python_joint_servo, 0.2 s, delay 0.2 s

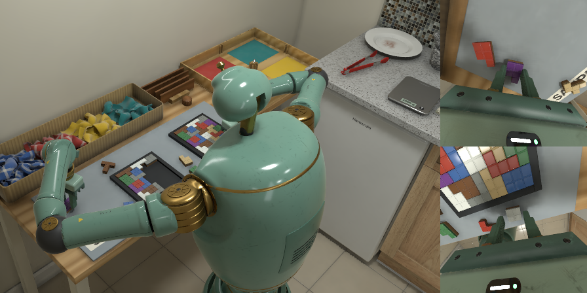R joints 90 72 -86 141 -133 106 41, 350 -271 47, -1 0 -100, -9 -100 0, 40. L joints 83 58 -73 100 116 -112 5, 521 323 39, 0 0 -100, -95 -30 0, 31. Torso joints 224. Base. Camera -439 812 1215, 46 -59 -67, -73 -67 9
right.servo_j([1.564, 1.263, -1.510, 2.469, -2.322, 1.842, 0.712])
right.gripper.move(0.040)
left.servo_j([1.453, 1.005, -1.276, 1.749, 2.025, -1.952, 0.085])
left.gripper.move(0.031)
torso.move(0.224)
base.move(0.000, 0.000, 0.000)

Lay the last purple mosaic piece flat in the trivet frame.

left.servo_j([1.526, 0.981, -1.306, 1.790, 2.091, -2.003, 0.261])
left.gripper.move(0.028)
